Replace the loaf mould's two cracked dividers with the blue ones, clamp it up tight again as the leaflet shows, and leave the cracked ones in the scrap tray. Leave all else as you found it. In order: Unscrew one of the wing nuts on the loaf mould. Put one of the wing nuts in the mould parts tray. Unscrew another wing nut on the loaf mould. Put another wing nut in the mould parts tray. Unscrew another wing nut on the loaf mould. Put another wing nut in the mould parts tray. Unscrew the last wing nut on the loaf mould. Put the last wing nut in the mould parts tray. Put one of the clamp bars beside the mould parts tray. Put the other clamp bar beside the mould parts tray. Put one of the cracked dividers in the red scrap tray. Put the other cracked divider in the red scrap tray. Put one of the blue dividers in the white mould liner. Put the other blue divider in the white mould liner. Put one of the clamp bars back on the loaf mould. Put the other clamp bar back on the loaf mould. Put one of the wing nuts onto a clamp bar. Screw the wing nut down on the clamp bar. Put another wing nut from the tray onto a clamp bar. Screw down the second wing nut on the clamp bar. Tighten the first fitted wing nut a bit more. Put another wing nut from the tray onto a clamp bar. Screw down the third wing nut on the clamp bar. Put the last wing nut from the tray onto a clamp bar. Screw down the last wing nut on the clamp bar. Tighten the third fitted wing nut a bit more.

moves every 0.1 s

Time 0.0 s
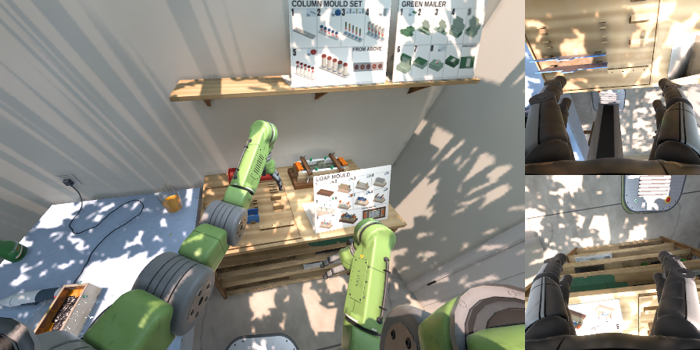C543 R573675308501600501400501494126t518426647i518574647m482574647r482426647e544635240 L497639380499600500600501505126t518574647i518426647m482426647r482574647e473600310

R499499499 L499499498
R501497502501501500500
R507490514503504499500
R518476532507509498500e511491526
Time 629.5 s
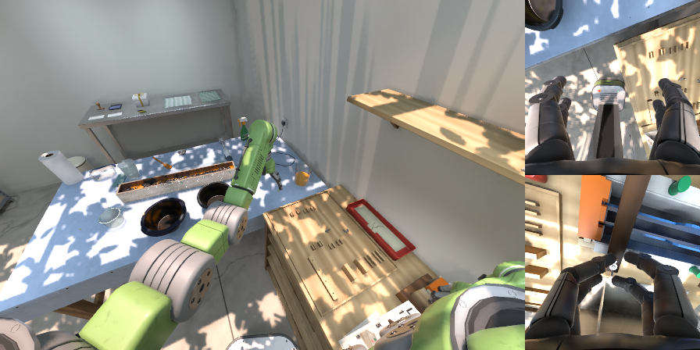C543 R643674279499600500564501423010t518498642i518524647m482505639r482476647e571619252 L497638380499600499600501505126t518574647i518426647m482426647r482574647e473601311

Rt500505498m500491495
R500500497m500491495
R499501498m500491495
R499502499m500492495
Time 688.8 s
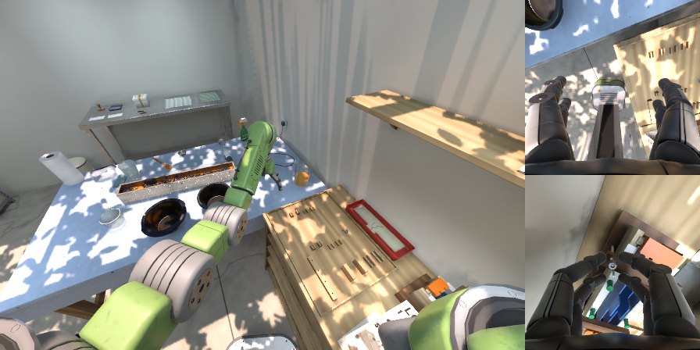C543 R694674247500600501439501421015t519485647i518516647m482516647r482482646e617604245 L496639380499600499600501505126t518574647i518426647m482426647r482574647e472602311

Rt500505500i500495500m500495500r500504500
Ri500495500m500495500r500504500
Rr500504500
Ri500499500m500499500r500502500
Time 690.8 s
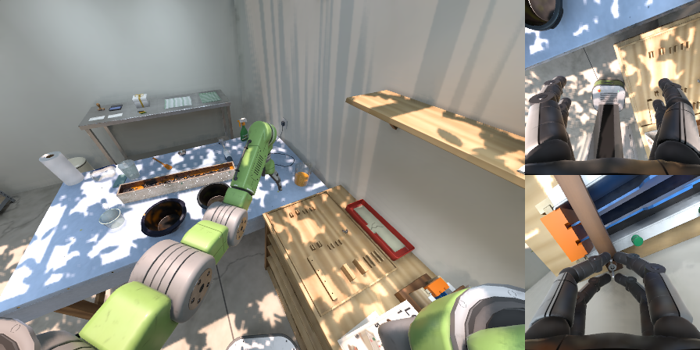C543 R694675247500600499510501600003t518491647i518510647m482510646r482490646e616610245 L496639380499600499600501505126t518574647i518426647m482426647r482574647e472602311

R498499499501550500500
R499499499501540500500
R499498498500522500500
hold
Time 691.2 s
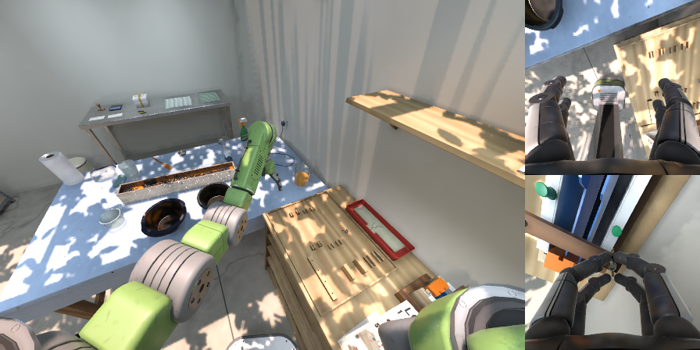C543 R694675247499600499561501579003t519491647i518510647m482510646r482490646e617610245 L496639380499600499600501505126t518574647i518426647m482426647r482574647e472602311

Rt500501499m500499500
hold
Rt500496499i500504500m500503500r500496500
Rt500490499i500510500m500510500r500491500
Rt500483499i500514500m500517500r500486500
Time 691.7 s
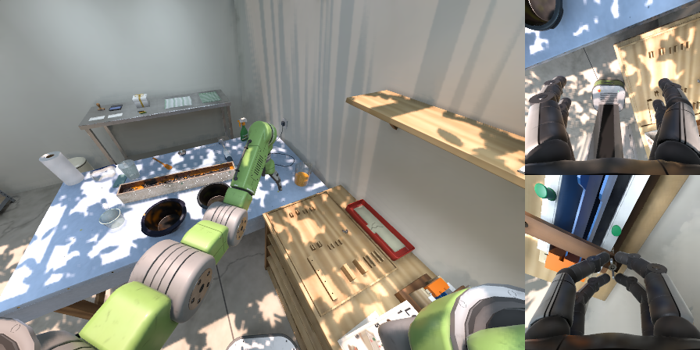C543 R694675247499600499561501579010t519487646i518513647m482512646r482487646e617610245 L496639380499600499600501505126t518574647i518426647m482426647r482574647e472602311

Rt500487500m500513500
Rt500494501i500507500m500507500
hold
R498499499500493500500
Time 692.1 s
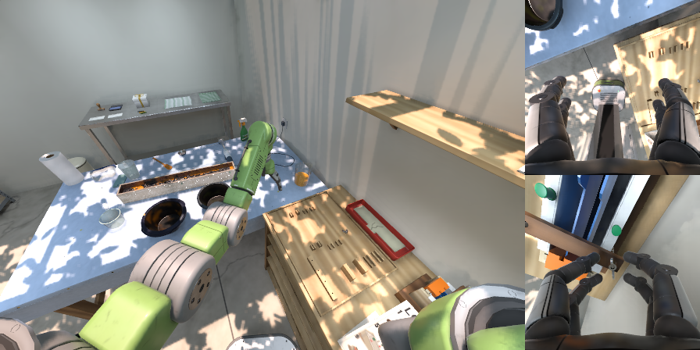C543 R694675247499600499561501579033t519475646i518524647m482525646r482476646e617610245 L496639380499600499600501505126t518574647i518426647m482426647r482574647e472602311

R498499499500477499500
R498499499500461499500
R499499499500450500500
R499499499500445501500
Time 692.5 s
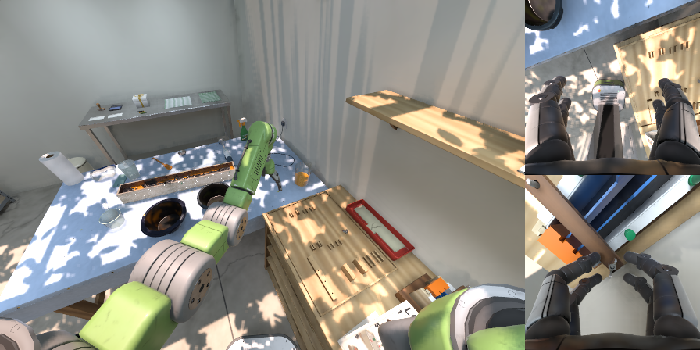C543 R694675246501600499516501599033t519476647i518524647m482525646r482475646e616610245 L496639380499600499600501505126t518574647i518426647m482426647r482574647e472602311

R498499500500443500500
R498499500500442500500
R498499499500442500500
R499498499500442500500
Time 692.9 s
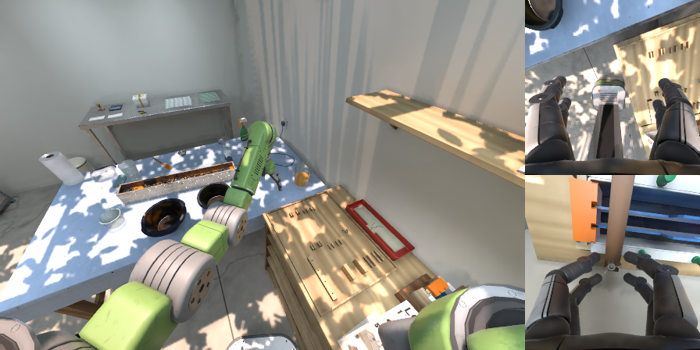C543 R694675247501600499438501579033t519476647i518524647m482525646r482475646e616609245 L496639380499600499600501505126t518574647i518426647m482426647r482574647e472602311

R498500498500442500500
R498499499500442500500
R498499498500442500500
R499499499500443500500
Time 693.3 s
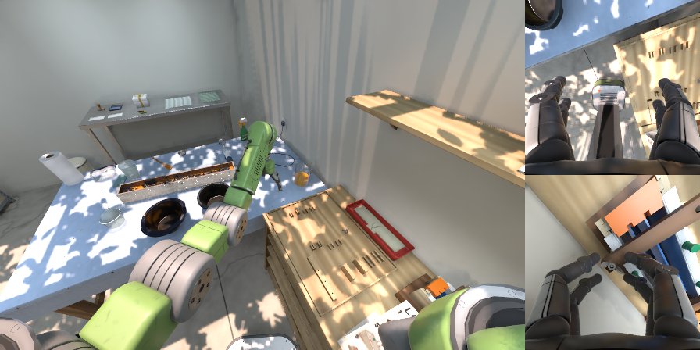C543 R694675247501600500400501507033t519476647i518524647m482525646r482475646e616607245 L496639380499600499600501505126t518574647i518426647m482426647r482574647e472602311

R499498499501443500500
R498498499501444500500
R498498498500449500500
R498499499500461500500
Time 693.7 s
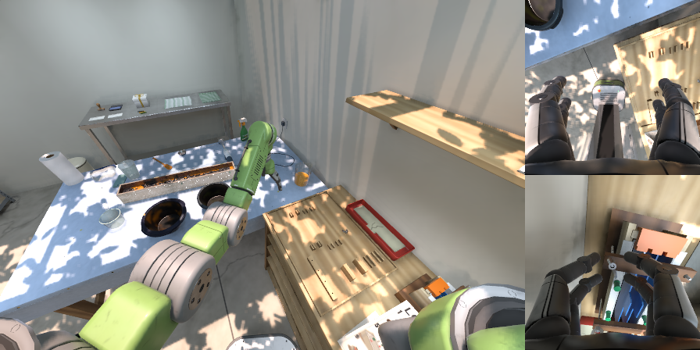C543 R694675247500600501425501434033t519476647i518524647m482525646r482475646e617605245 L496639380499600499600501505126t518574647i518426647m482426647r482574647e472602311

R498499499500479500500
hold
hold
Rt500501500i500498500m500499500r500501500
Rt500505500i500494500m500495500r500505500
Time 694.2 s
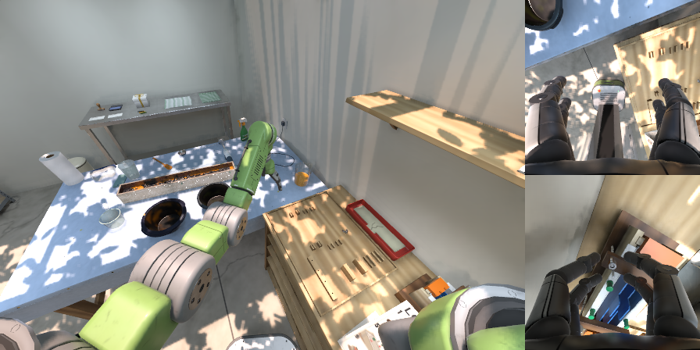C543 R694675247500600501439500421032t519476647i518524647m482525646r482475646e617605245 L496639380499600499600501505126t518574647i518426647m482426647r482574647e472602311

hold
Rt500505500i500494500m500495500r500505500
Rt500505500i500494500m500495500r500505500
Rt500505500i500494500m500495500r500505500
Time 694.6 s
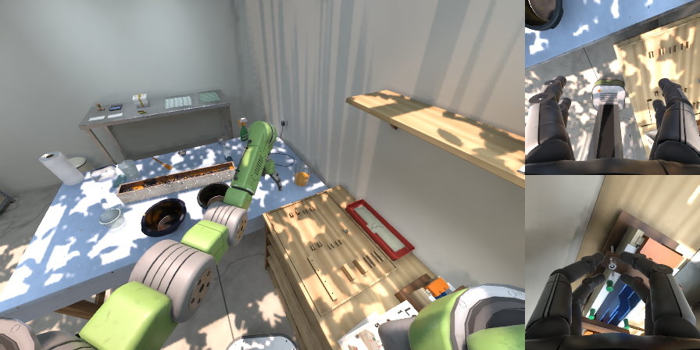C543 R694675247500600501439500421019t519482646i518517647m482519646r482481646e617605245 L496639380499600499600501505126t518574647i518426647m482426647r482574647e472602311

Rt500505500i500494500m500495500r500505500
Rt500505500i500494500m500495500r500505500
Rt500505500m500495500r500505500
Rm500495500r500505500
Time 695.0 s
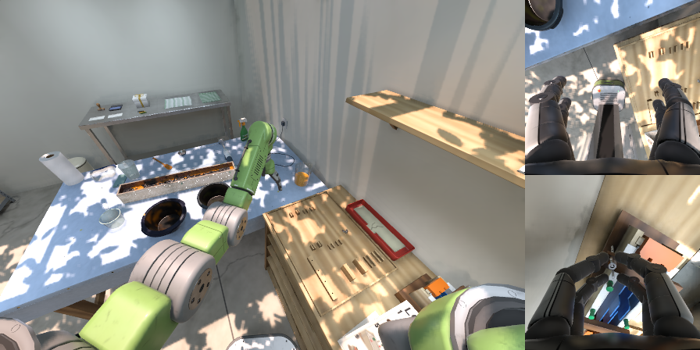C543 R694675247500600501438500421006t519488646i518511647m482513647r482487647e617605245 L496639380499600499600501505126t518574647i518426647m482426647r482574647e472602311

Rt500503499i500495498m500496499r500505499
Rt500506497i500489495m500491496r500509496
Rt500501500i500501500m500499500r500501500
R499498499500514499500t500500501
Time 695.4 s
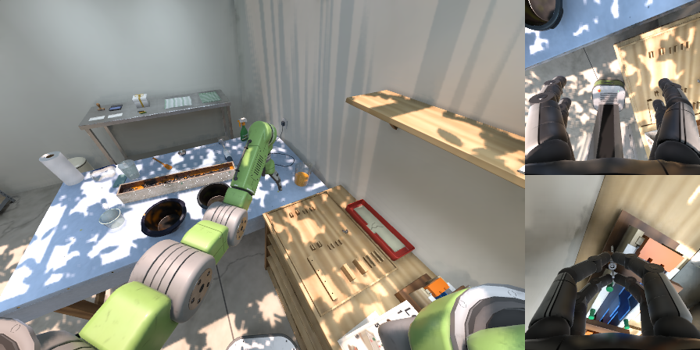C543 R694675247500600501439500421000t519491646i518507646m482509645r482493645e617605245 L496639380499600499600501505126t518574647i518426647m482426647r482574647e472602311

R499498499500532499500t500501500i500499500m500500501r500499501
R498499499500546500500t500505498i500493497m500493497r500505498
R498500499500553500500t500506497i500491496m500491496r500507497
R499500499500557500500t500504498i500495498m500494497r500504498
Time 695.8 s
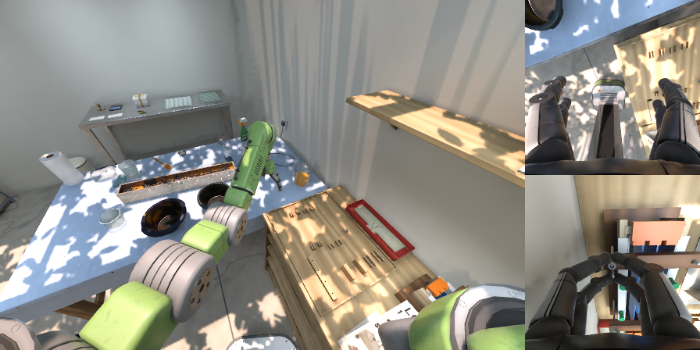C543 R694675247501600500405501469000t519490647i518506645m482509646r482494645e616607245 L496639380499600499600501505126t518574647i518426647m482426647r482574647e472602311

R498499499500558500500i500497500m500496499r500502500
R498499499500558500500r500501500
R498499499500557500500t500505498i500497499m500495498r500502499
R498499498500557500500t500504498i500498499m500497498r500502499
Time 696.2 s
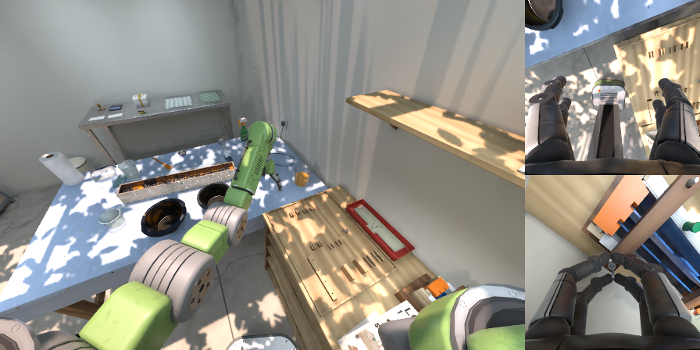C543 R694675247501600500413501549000t519490646i518506646m482509646r482493645e616608245 L496639380499600499600501505126t518574647i518426647m482426647r482574647e472602311

R498499498500558500500t500503499i500499499m500498499r500501500
R498499499500558500500r500500501
R498499499500558500500t500504499i500497500m500496499r500501500
R497499499500557499500i500498499r500502499
